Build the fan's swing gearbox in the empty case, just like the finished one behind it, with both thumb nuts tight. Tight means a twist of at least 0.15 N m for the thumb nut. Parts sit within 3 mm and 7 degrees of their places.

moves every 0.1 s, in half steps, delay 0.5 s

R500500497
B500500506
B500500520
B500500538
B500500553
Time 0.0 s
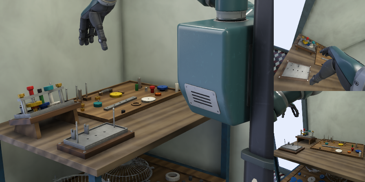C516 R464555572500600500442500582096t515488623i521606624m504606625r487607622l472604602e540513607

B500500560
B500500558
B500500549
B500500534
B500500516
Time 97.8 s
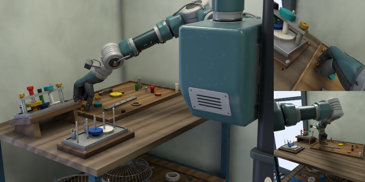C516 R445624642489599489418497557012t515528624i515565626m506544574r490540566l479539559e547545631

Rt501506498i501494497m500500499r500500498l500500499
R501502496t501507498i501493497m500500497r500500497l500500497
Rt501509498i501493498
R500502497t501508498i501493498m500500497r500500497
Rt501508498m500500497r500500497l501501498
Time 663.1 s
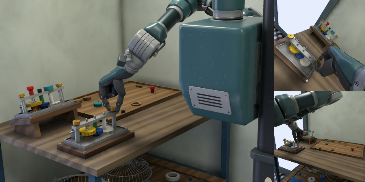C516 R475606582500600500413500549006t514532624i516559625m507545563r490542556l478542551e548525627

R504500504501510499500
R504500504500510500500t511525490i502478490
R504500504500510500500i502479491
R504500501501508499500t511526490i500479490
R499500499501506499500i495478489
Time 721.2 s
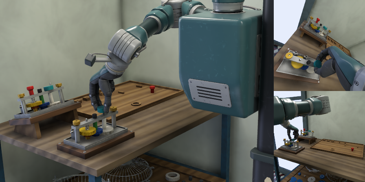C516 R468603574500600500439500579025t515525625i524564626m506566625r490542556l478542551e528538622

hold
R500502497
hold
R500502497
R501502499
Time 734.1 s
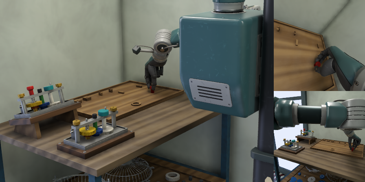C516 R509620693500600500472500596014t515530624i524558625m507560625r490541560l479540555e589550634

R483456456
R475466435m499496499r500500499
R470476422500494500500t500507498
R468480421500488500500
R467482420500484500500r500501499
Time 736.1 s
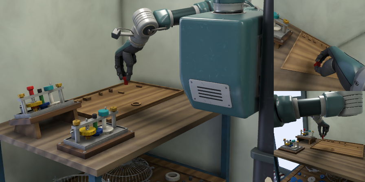C516 R483595634500600500441500581014t515531624i524558625m506560625r490543558l478541553e578538635

R467484420497484500500
R468488418499484499500
R471494418500484500500
R474500418500484500500
R478506416500484500500e441492479
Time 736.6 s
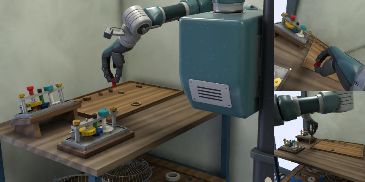C516 R474591612500600501430499571014t515531624i524558625m506560625r490543558l478541553e564535634

R479510415500484500500
R476510415500488500500
R477510418500492500500
R478510425
R480514435
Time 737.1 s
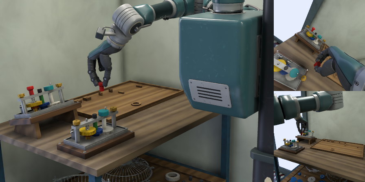C516 R465588591500600500420500560014t515531624i524558625m506560625r490543558l478541553e548532630

R486520450
R491526465t499507498m500496498
R497526482
R499520492
R501512496
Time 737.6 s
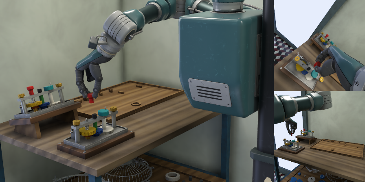C516 R459591569500600500415500552014t515531624i524558625m506560625r490543558l478541553e530532622

hold
hold
hold
hold
hold
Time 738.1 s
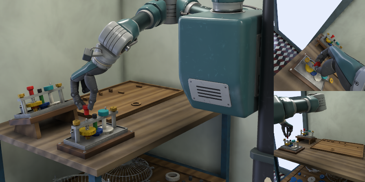C516 R457597561500600500415500552013t514530624i524558625m506560625r490543558l478541553e522535618

hold
R500502497
hold
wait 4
R500502497
hold
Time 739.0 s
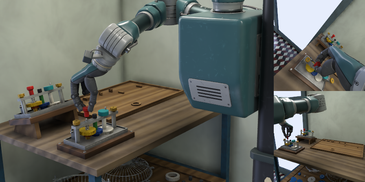C516 R457598561500600500415500552013t514530624i524558625m506560625r490543558l478541553e522535618

R501502499
R500502497
R501502496
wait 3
R499500499
hold
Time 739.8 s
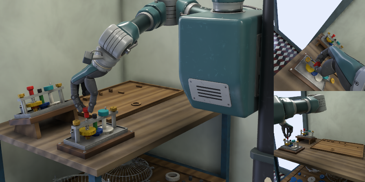C516 R457599561500600500415500552013t514530624i524558625m506560625r490543558l478541553e522536618

R499502499
hold
R500504497
hold
R500504497
Rt501507499m500495498
R500504497
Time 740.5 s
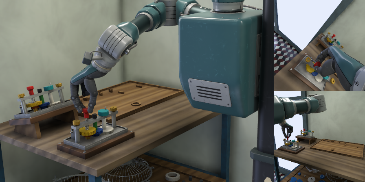C516 R456599561500600500415500552013t514530624i524558625m506560625r490543558l478541553e522536617

R501504496
R501504496
R501504499
R501504499
R500504497
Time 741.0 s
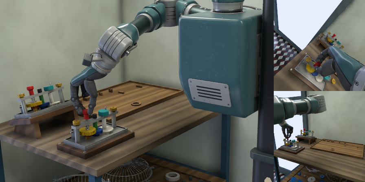C516 R456600561500600500415500552014t515530624i524558625m506560625r490543558l478541553e522537617

R500504497
R501504499
hold
R501504499
R500500497
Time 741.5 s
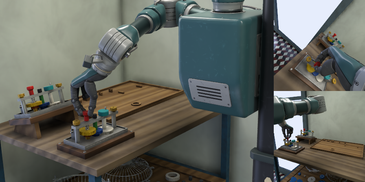C516 R457602561500600500415500552013t515530625i524558625m506560625r490543558l478541553e522537618

R501500499
hold
hold
hold
hold
Rt500505499i500498500m500497499
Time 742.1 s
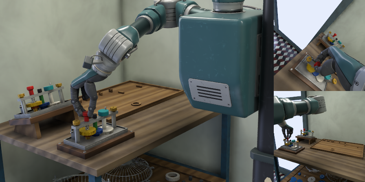C516 R456602561500600500415500552013t515530625i524558625m506560625r490543558l478541553e522538618

Rt500502500i500499500m500499500
Rt500499500i500501500m500501500
Rt500499500m500501500
Rt500498500i500502500m500502500
Rt500497500i500503500m500503500
Rt500494500i500509500m500507500r500499502l500500501
Rt500490499i499515499m500512500r500500503l500499504
Rt500486499i500518499m500516500r500498506l500499503
Rt500484500i500518500m500518501l500500503
Rt500482500i500518500m500518500l500500502
Rt500482500i500517500m500518500r500500502
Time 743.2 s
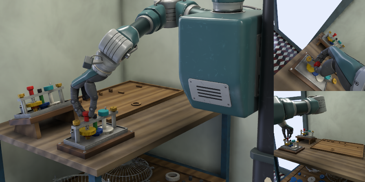C516 R457602562500600500415500552020t515527625i524561626m506563625r490543558l478541553e522538618

Rt500482499i500518500m500518499r500500502l500500502
Rt500485498i500515499m500517500
Rl501499502
Ri500504499r500500501
Rt500498500
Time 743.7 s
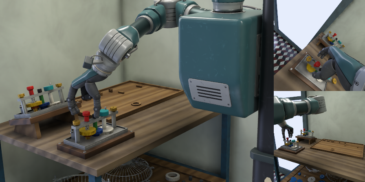C516 R457602562500600500415500552066t515506625i524587625m506587626r490541564l478540557e522538618

hold
hold
hold
R500496497
R500486497
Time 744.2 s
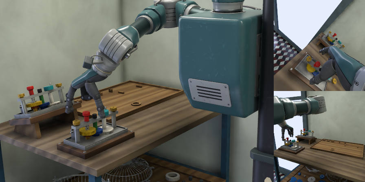C516 R457602562500600500415500552096t515488623i524606624m506606625r490540566l479539559e522538618

R500474497
R500464497
R501454496
R504440498
R513430503
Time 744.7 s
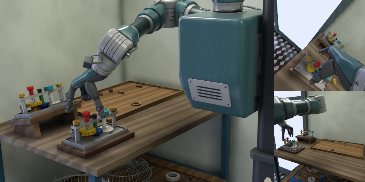C516 R457601562500600500415500552096t515488623i524606624m506606625r490541566l479539560e522537618

R530440521
R546456535
R556468542
R561474543
R562478542
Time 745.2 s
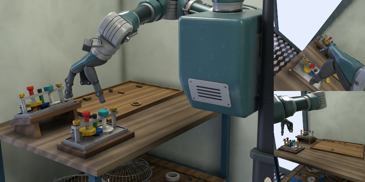C516 R457589562500600500415500552096t515488623i524606624m506607625r490541566l479539560e524531618

R561482540
R556484539
R552484538
R543482533
R537484528
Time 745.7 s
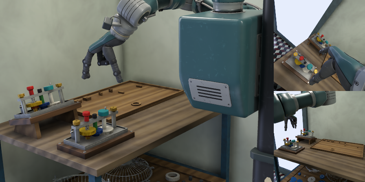C516 R471578572500600500415500552096t515488623i524606624m506607625r490541566l479539560e539526626

R528488520
R522492511
R512496505
hold
hold
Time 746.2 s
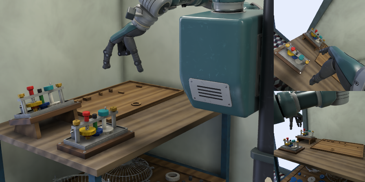C516 R485574583500600500415500552096t515488623i524606624m506607625r490541566l479539560e560526632

hold
hold
hold
hold
hold
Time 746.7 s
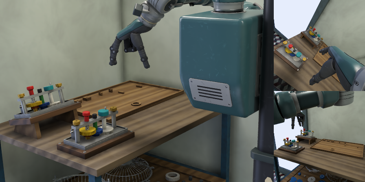C516 R489573586500600500415500552096t515488623i524606624m506607625r490541566l479539560e568527633

hold
hold
hold
hold
hold
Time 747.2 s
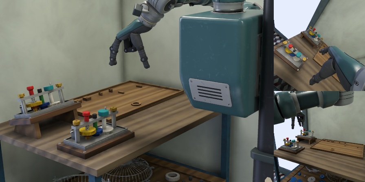C516 R489573586500600500415500552096t515488623i524606624m506607625r490541566l479539560e568527633

done
